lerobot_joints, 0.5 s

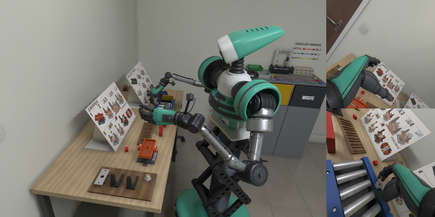R joints -35 37 53 107 75 -73 -41, 282 -544 923, -1 0 -100, 97 23 -1, 34, tips 15 22 124, 23 71 125, 6 71 125, -10 41 63, -22 40 58. L joints 16 31 -3 129 69 -50 68, 460 78 1226, 9 -99 -10, -100 -9 -2, 96, tips 15 12 123, 21 -106 124, 4 -106 125, -13 -107 122, -28 -104 102. Torso joints 333. Base. Camera 683 946 1686, -26 -85 -47, -96 28 3
{"right_j1.pos": -34.7, "right_j2.pos": 37.0, "right_j3.pos": 53.0, "right_j4.pos": 106.7, "right_j5.pos": 75.5, "right_j6.pos": -73.3, "right_j7.pos": -41.2, "right_grip.pos": 35, "right_thumb_x.pos": 14.9, "right_thumb_y.pos": 22.1, "right_thumb_z.pos": 124.1, "right_index_x.pos": 23.4, "right_index_y.pos": 71.2, "right_index_z.pos": 125.0, "right_middle_x.pos": 5.9, "right_middle_y.pos": 71.2, "right_middle_z.pos": 124.6, "right_ring_x.pos": -9.9, "right_ring_y.pos": 41.0, "right_ring_z.pos": 62.9, "right_little_x.pos": -21.7, "right_little_y.pos": 39.5, "right_little_z.pos": 57.8, "left_j1.pos": 16.0, "left_j2.pos": 30.9, "left_j3.pos": -2.8, "left_j4.pos": 129.4, "left_j5.pos": 68.6, "left_j6.pos": -50.3, "left_j7.pos": 68.3, "left_grip.pos": 100, "left_thumb_x.pos": 15.0, "left_thumb_y.pos": 12.0, "left_thumb_z.pos": 123.1, "left_index_x.pos": 21.1, "left_index_y.pos": -105.6, "left_index_z.pos": 124.2, "left_middle_x.pos": 4.0, "left_middle_y.pos": -106.2, "left_middle_z.pos": 125.3, "left_ring_x.pos": -12.6, "left_ring_y.pos": -106.9, "left_ring_z.pos": 121.5, "left_little_x.pos": -28.1, "left_little_y.pos": -104.4, "left_little_z.pos": 102.2, "t1.pos": 333.1, "forward.pos": 0.0, "left.pos": 0.0, "turn_left.pos": 0.0}

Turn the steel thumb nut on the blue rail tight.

{"right_j1.pos": -22.6, "right_j2.pos": 59.6, "right_j3.pos": 35.3, "right_j4.pos": 80.1, "right_j5.pos": 98.6, "right_j6.pos": -98.2, "right_j7.pos": -98.7, "right_grip.pos": 22, "right_thumb_x.pos": 15.7, "right_thumb_y.pos": 33.8, "right_thumb_z.pos": 122.2, "right_index_x.pos": 23.4, "right_index_y.pos": 65.7, "right_index_z.pos": 124.5, "right_middle_x.pos": 5.9, "right_middle_y.pos": 65.6, "right_middle_z.pos": 124.2, "right_ring_x.pos": -9.8, "right_ring_y.pos": 40.0, "right_ring_z.pos": 63.9, "right_little_x.pos": -21.4, "right_little_y.pos": 39.4, "right_little_z.pos": 58.7, "left_j1.pos": 16.0, "left_j2.pos": 30.9, "left_j3.pos": -2.8, "left_j4.pos": 129.3, "left_j5.pos": 68.7, "left_j6.pos": -50.3, "left_j7.pos": 68.2, "left_grip.pos": 100, "left_thumb_x.pos": 15.0, "left_thumb_y.pos": 12.0, "left_thumb_z.pos": 123.1, "left_index_x.pos": 21.1, "left_index_y.pos": -105.6, "left_index_z.pos": 124.2, "left_middle_x.pos": 4.0, "left_middle_y.pos": -106.2, "left_middle_z.pos": 125.3, "left_ring_x.pos": -12.6, "left_ring_y.pos": -106.9, "left_ring_z.pos": 121.5, "left_little_x.pos": -28.1, "left_little_y.pos": -104.4, "left_little_z.pos": 102.2, "t1.pos": 333.1, "forward.pos": -0.1, "left.pos": 0.0, "turn_left.pos": 0.0}
